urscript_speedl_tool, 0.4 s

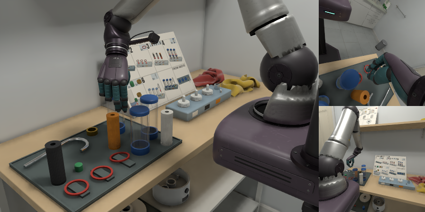R -100 312 727, -1 100 0, 1 0 -100, 0, tips 15 37 124, 24 52 126, 6 52 125, -10 40 66, -21 39 60. Base. Camera 484, 0 39 92, 100 0 0

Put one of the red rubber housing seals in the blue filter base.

speedl(in_tool([-0.016, 0.043, 0.087, 0.00, -0.11, 0.03]), a=5)
rq_move(78)
set_thumb([0.001, -0.075, 0.000])
set_index([0.001, 0.088, 0.001])
set_middle([0.000, 0.082, 0.001])
set_ring([0.000, 0.000, 0.000])
set_little([0.000, 0.000, 0.000])
set_base([0.000, 0.000, 0.000])
